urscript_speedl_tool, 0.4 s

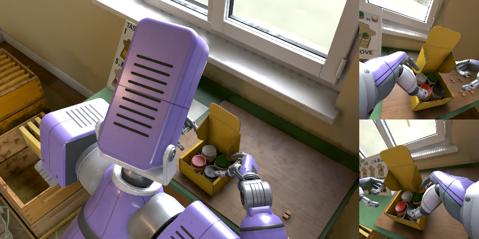R 147 931 699, -57 64 51, 66 0 75, 47, tips 15 5 124, 15 90 125, 7 43 74, -10 40 66. L 34 930 805, 58 64 -50, -66 0 -75, 45, tips 15 -5 125, 15 -88 126, 6 -43 74, -10 -40 66. Base. Camera 1071, 0 72 69, 100 0 0

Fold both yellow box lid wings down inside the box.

speedl(in_tool([-0.010, -0.011, 0.008, 0.00, 0.00, 0.00]), a=5) # right
rq_move(132) # right
set_thumb([0.000, 0.000, 0.000]) # right
set_index([-0.001, -0.004, 0.002]) # right
set_middle([0.000, 0.000, 0.000]) # right
set_ring([0.000, 0.000, 0.000]) # right
speedl(in_tool([-0.011, 0.012, 0.007, 0.00, 0.00, 0.00]), a=5) # left
rq_move(134) # left
set_thumb([0.000, 0.000, 0.000]) # left
set_index([-0.001, -0.004, -0.003]) # left
set_middle([0.000, 0.000, 0.000]) # left
set_ring([0.000, 0.000, 0.000]) # left
set_base([0.000, 0.000, 0.000])
